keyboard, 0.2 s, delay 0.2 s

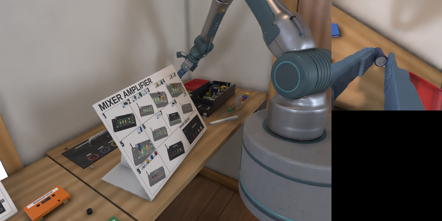R 39 377 1206, -54 76 37, 43 -13 89, 23. Base. Camera 1282, -3 43 90, 100 7 0

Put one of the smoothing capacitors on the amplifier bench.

> a9 f26 s4 i1 q1 j2 x23
